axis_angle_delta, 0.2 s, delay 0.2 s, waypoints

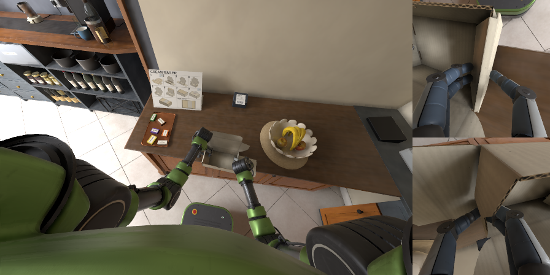R 482 -137 32, 50 24 -83, -7 97 24, 0, tips 0 -6 144, 12 6 146, -12 8 146. L 491 83 39, 0 -35 -94, -1 94 -35, 29, tips 0 24 145, 12 -22 147, -12 -22 146. Base. Camera 99 12 925, 50 9 -86, 18 -98 0

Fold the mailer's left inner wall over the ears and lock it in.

right position: -0.1 0.0 -0.2; rotation: 0.70 0.71 0.08 0.2; gripper: 0.1; thumb: 0.0 2.7 -1.7; index: 0.0 -2.3 -1.4; middle: 0.0 -2.5 -1.4
left position: 0.2 0.4 -0.2; rotation: -0.91 -0.01 -0.41 3.6; gripper: 2.6; thumb: 0.0 -0.1 -0.1; index: 0.0 0.5 0.0; middle: 0.0 -0.1 0.1
base: 0.0 0.0 0.0
